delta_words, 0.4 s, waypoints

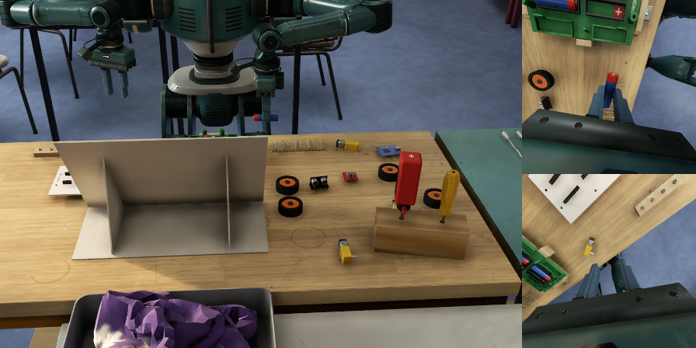R -382 672 1465, 0 100 0, -93 0 37, 35. L 14 725 1442, 0 100 0, 5 0 100, 17. Base. Camera 844, 0 54 84, 100 0 0

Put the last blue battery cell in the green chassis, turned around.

R right 0 L left 38 down 2 near 9 cw 25 close 3
